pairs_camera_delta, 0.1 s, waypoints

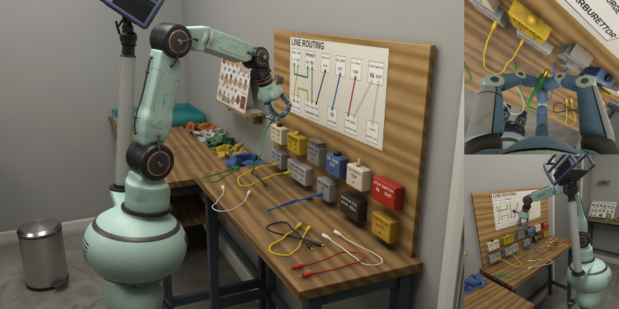R 179 -133 1830, 39 82 42, 39 26 -88, 9, tips 0 -15 132, 8 7 130, -10 7 131. Base. Camera 714, -2 -96 -29

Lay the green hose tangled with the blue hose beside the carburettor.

position x=-13 y=+39 z=-4 rotation rx=-2.2 ry=+0.0 rz=+5.3 grip=-9 thumb thumb_x=+0 thumb_y=+9 thumb_z=-6 index index_x=-1 index_y=-8 index_z=-3 middle middle_x=+3 middle_y=-7 middle_z=-4 | base forward=+0 left=+0 turn_left=+0.0
